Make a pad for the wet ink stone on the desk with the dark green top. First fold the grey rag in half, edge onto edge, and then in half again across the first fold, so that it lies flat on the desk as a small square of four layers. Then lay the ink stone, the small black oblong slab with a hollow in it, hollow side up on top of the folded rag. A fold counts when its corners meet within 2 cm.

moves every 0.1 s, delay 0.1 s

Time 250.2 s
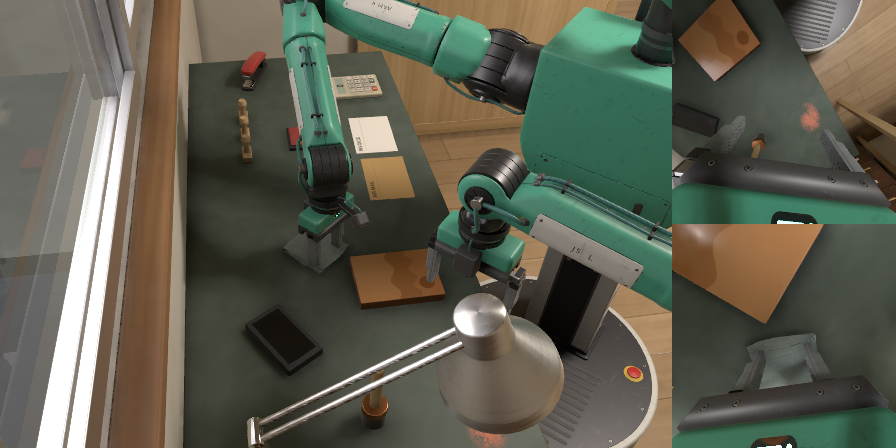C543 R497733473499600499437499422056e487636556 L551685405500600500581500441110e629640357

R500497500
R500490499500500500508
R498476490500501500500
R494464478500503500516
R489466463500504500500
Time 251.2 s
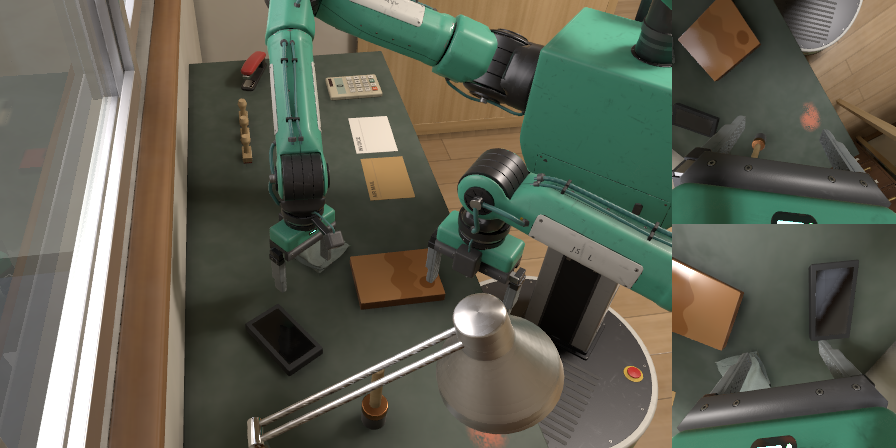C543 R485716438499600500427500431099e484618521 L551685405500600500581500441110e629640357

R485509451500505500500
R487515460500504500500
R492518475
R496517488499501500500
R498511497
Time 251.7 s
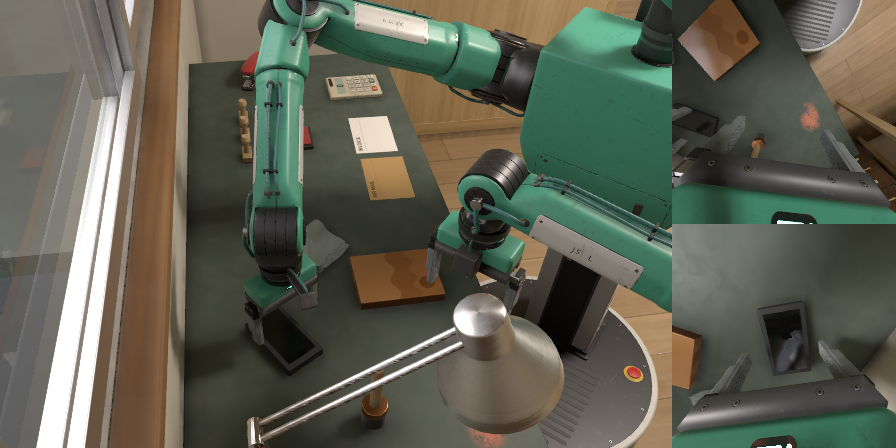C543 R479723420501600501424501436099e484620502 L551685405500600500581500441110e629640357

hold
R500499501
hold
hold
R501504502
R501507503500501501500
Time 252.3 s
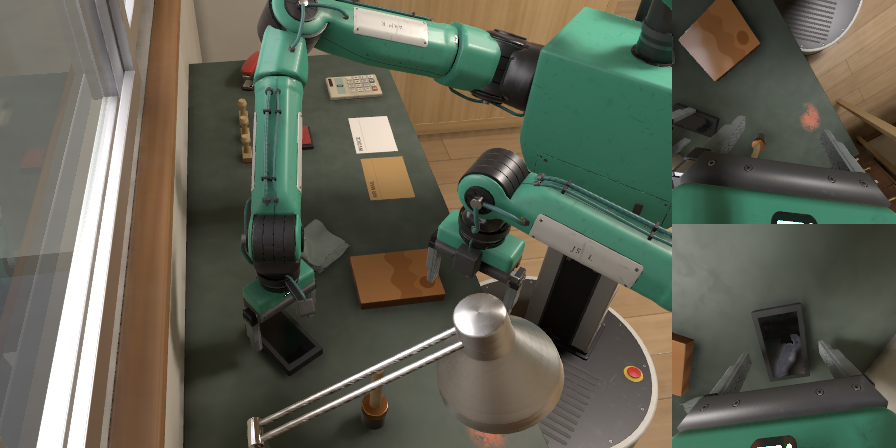C543 R478725420500600500423500436099e484622500 L551685405500600500581500441110e629640357

R501505502
R501501500500500500500
hold
hold
R503505500
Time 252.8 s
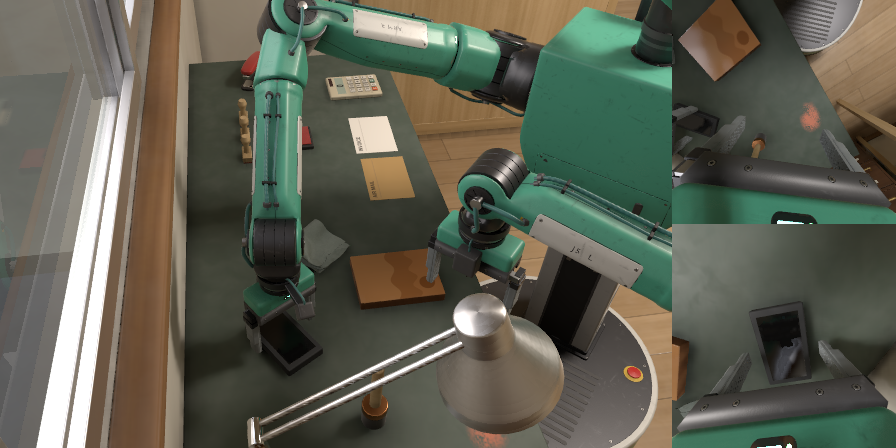C543 R478727420500600500423500436099e484623500 L551685405500600500581500441110e629640357

R504510498
R503512498
R501510499e501503491
hold
R501500501
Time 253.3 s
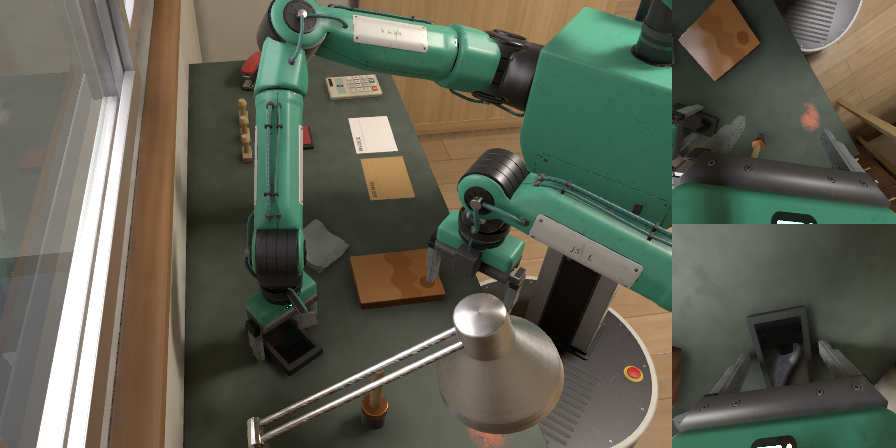C543 R479732420500600500423500436099e484624497 L551685405500600500581500441110e629640357

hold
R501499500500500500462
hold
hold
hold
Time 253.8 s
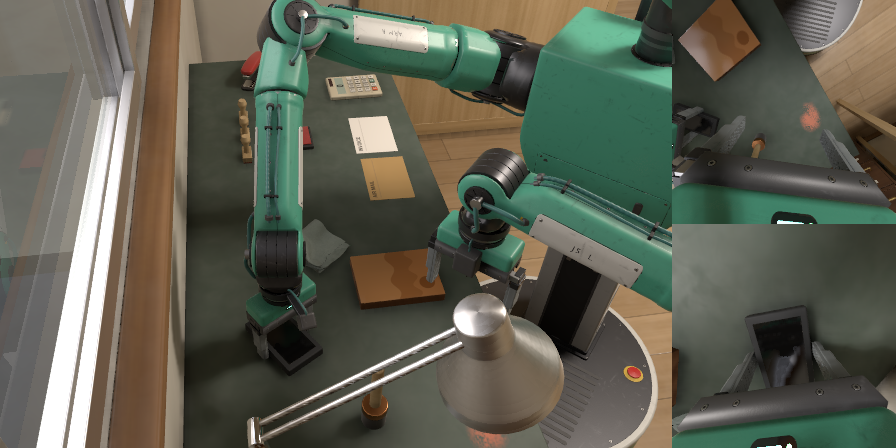C543 R479733420500600500423500436074e484624496 L551685405500600500581500441110e629640357

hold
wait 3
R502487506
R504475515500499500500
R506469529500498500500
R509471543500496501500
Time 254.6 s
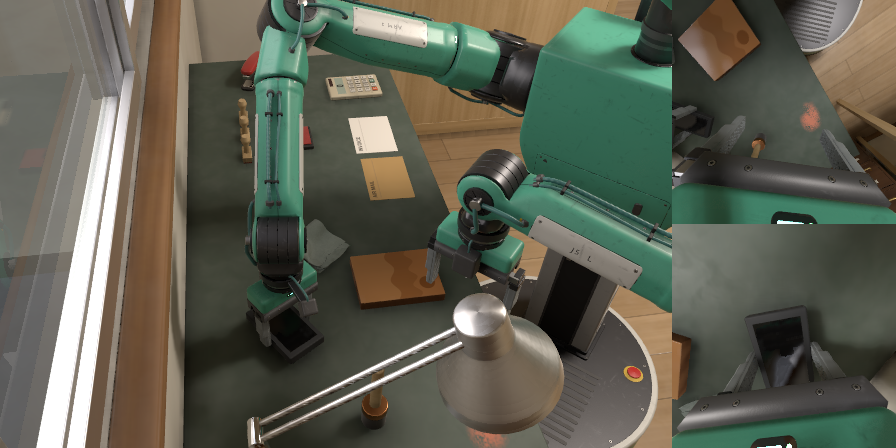C543 R480725426500600500424500435075e484619505 L551685405500600500581500441110e629640357

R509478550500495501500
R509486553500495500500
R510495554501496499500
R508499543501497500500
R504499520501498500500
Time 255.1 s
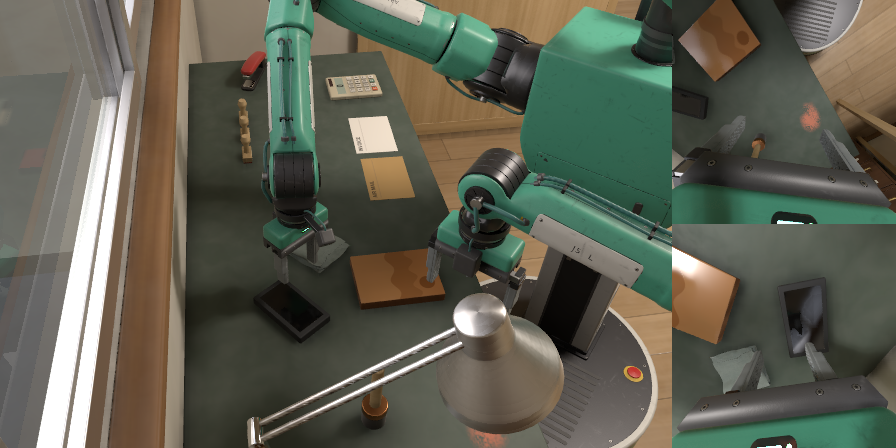C543 R485719451500600499429500430061e485618531 L551685405500600500581500441110e629640357

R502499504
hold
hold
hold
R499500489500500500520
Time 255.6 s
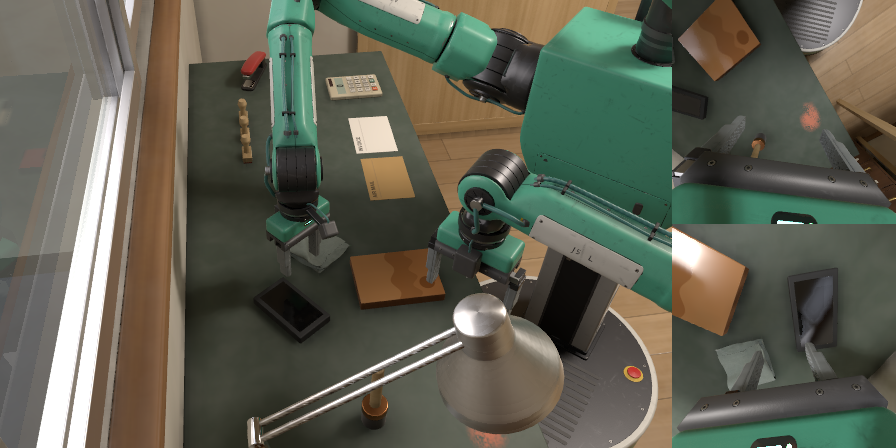C543 R485719454500600500430500429061e485619536 L551685405500600500581500441110e629640357

R497503476500501500538
R495508468
R495511466
R496509473499501500500
R498507481
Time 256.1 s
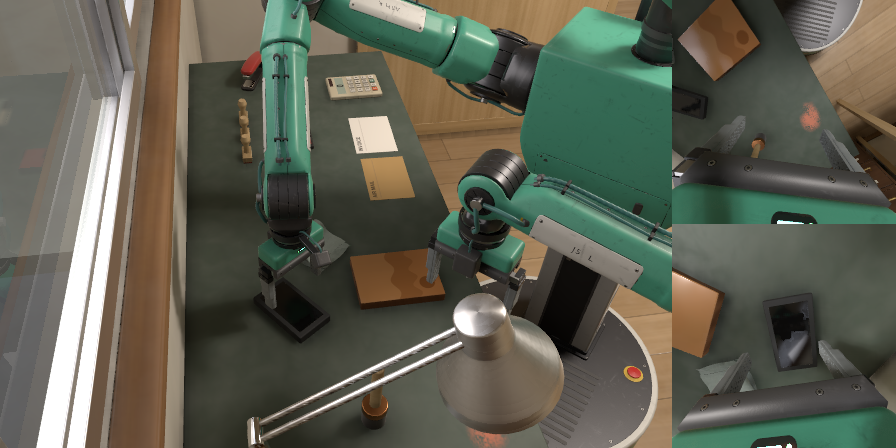C543 R482723439500600501429501429099e484617520 L551685405500600500581500441110e629640357

R500503491
R501500498
hold
hold
R501509500500501501500
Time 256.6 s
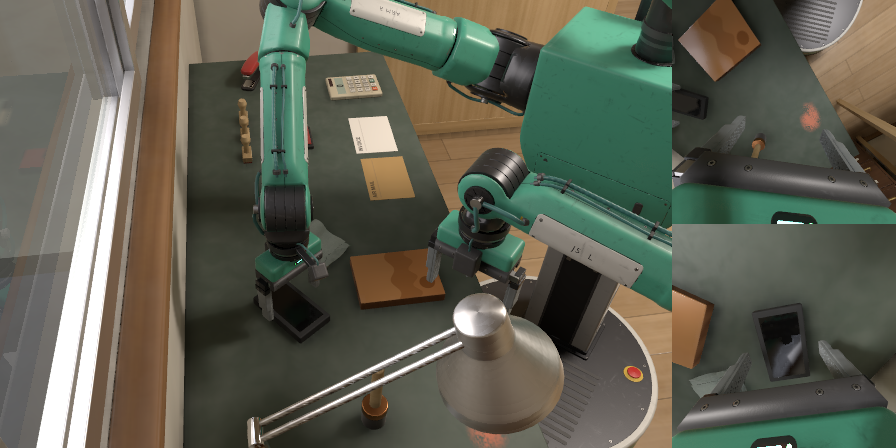C543 R481724436500600500429500430099e484618515 L551685405500600500581500441110e629640357

R502518499
R502518500500501500500
R501513500500501500500
R501506501
hold
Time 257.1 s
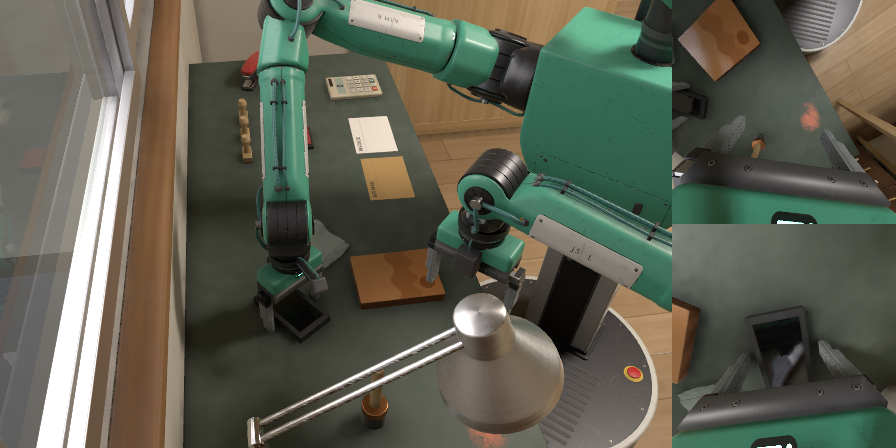C543 R482732436500600500427500431099e483621511 L551685405500600500581500441110e629640357

hold
R501498500500500500462
hold
hold
hold
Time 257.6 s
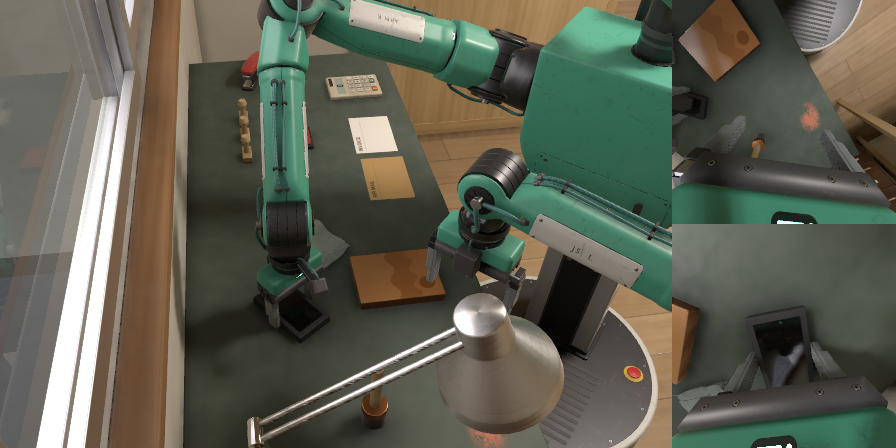C543 R482732436500600500427500431075e483621511 L551685405500600500581500441110e629640357

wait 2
R502487504
R503475511500499500500
R505469525500498500500e502492536
R508470539500497500500e503496549
R509477547500497501500e505501556
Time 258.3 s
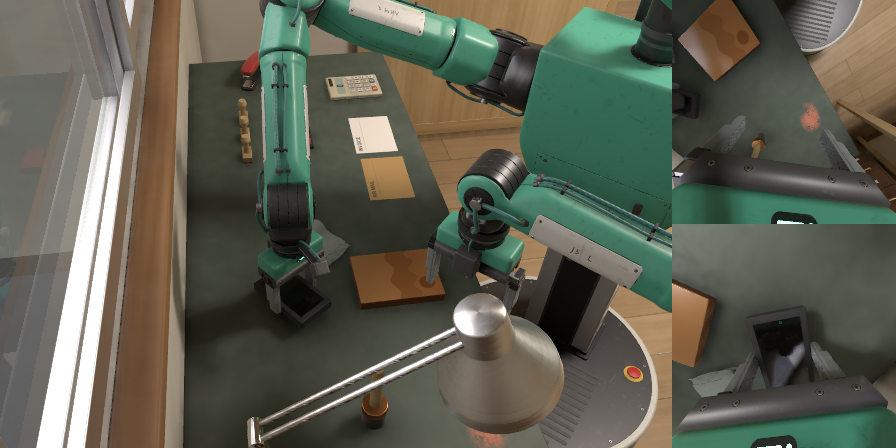C543 R482725441500600500428500430075e484618520 L551685405500600500581500441110e629640357

R509486550500496501500e506512557
R509495551501496500500
R509502550501497500500
R509509544501497500500
R508513536500497500500
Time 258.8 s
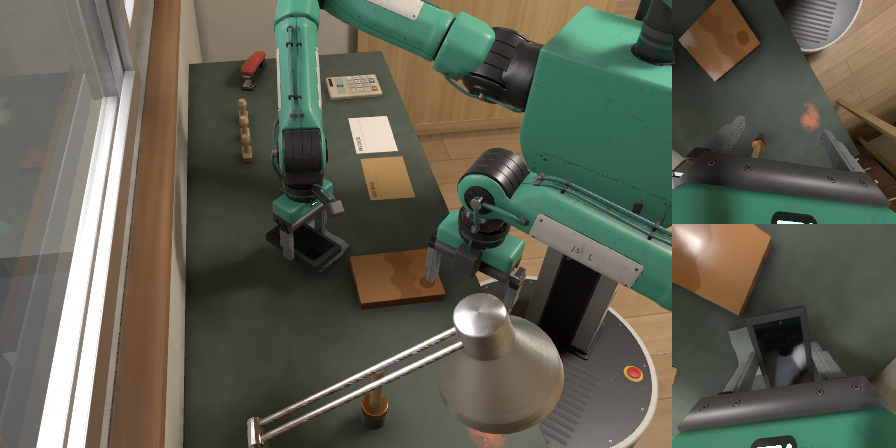C543 R487719468500600500433500426075e488627554 L551685405500600500581500441110e629640357

R505515523
R503515512
R502508505
R501501502
hold
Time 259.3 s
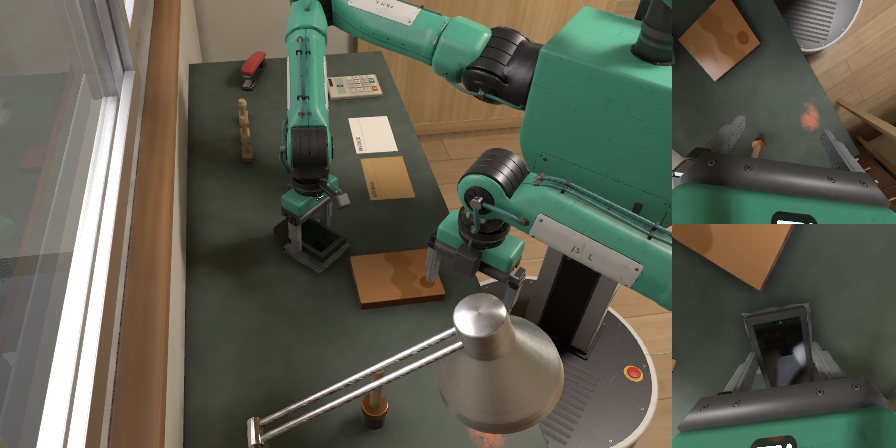C543 R489727479500600500435500424075e492642567 L551685405500600500581500441110e629640357

hold
hold
hold
R502498500
R503500499
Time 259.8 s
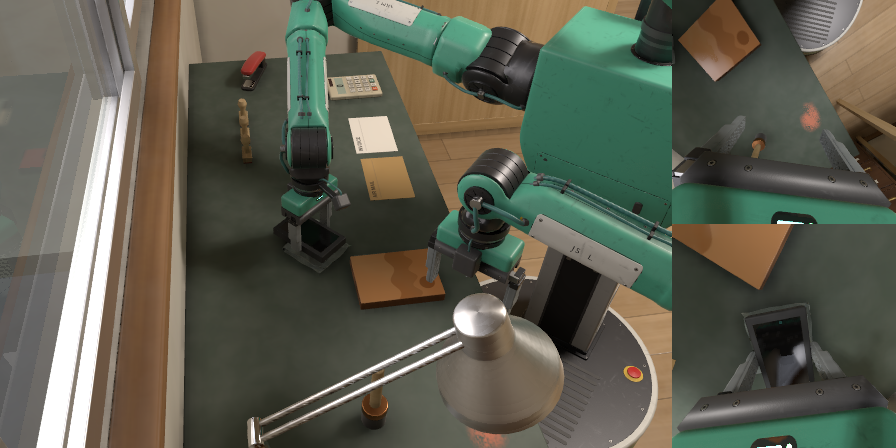C543 R489727479500600500435500424075e492642567 L551685405500600500581500441110e629640357

R504501498
R504501498
R504501499
R504501499
R503502499
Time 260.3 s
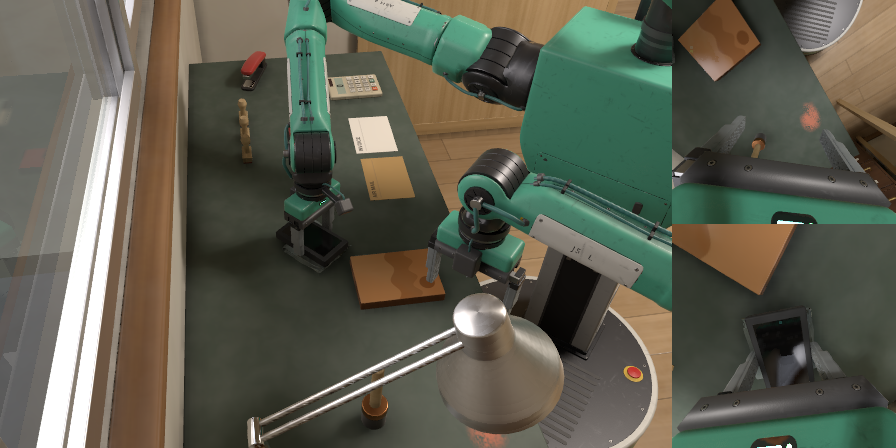C543 R491729478500600500435500424075e490638564 L551685405500600500581500441110e629640357

R502503500
R502502500
R502502500
R501503501
R500503501
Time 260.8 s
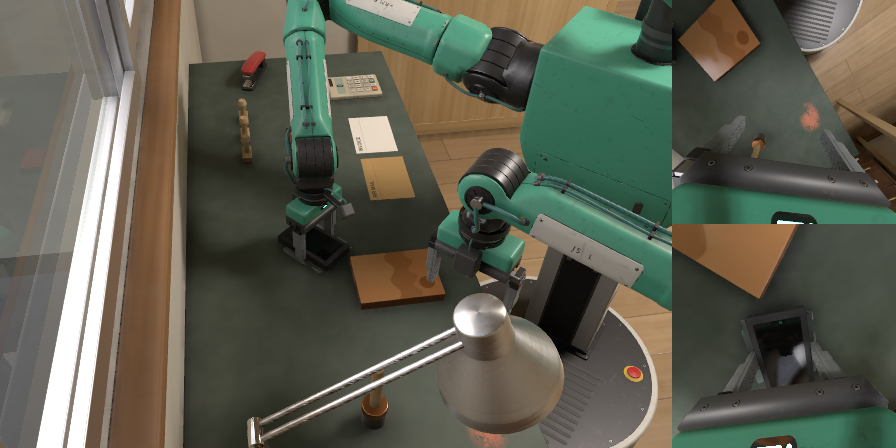C543 R491731477500600500435500424075e490637562 L551685405500600500581500441110e629640357

R501497501
hold
hold
hold
hold
hold
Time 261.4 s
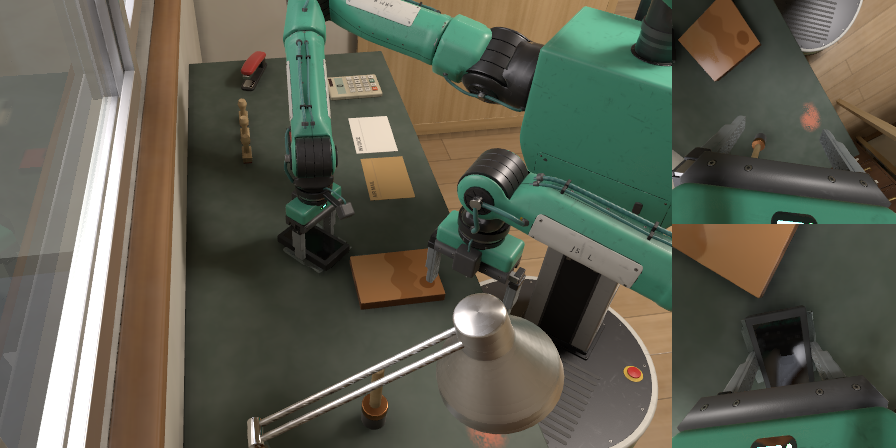C543 R491731477500600500435500424075e490637562 L551685405500600500581500441110e629640357

R501499500500500500515
hold
R501499501
hold
hold
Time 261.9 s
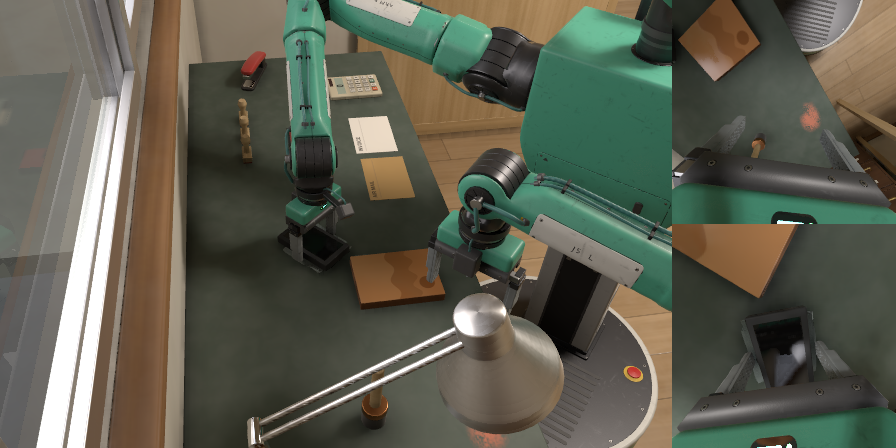C543 R491731477500600500435500424090e490637562 L551685405500600500581500441110e629640357

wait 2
R502486501
R503472501
R507460504
R511454506
R517459509
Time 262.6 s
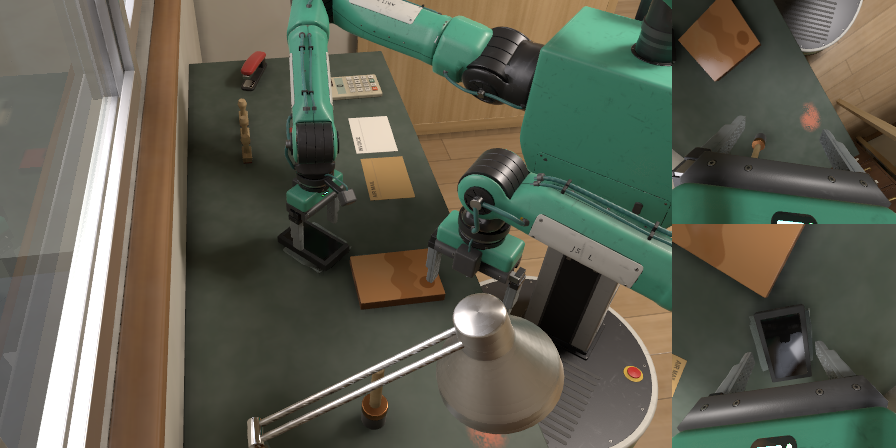C543 R493718478500600499435500424090e494646571 L551685405500600500581500441110e629640357

R521469511501500501500
R520481511
R517490510e505520503
R511496506
hold
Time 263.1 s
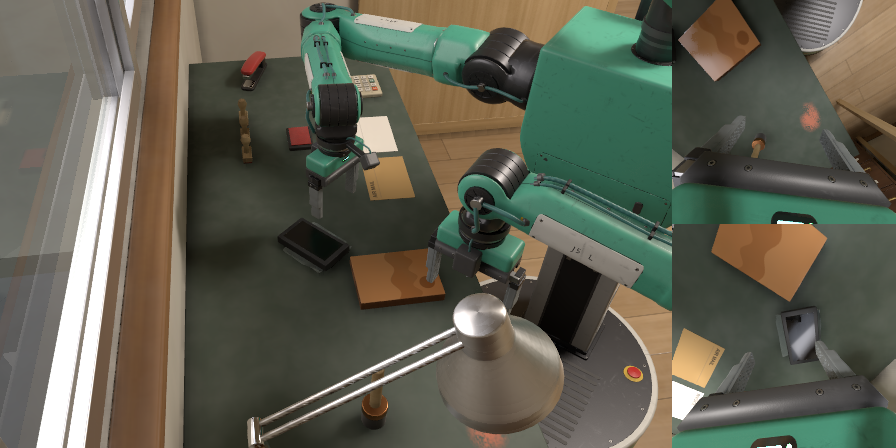C543 R502706482500600500435499424090e497664574 L551685405500600500581500441110e629640357

hold
hold
hold
hold
hold
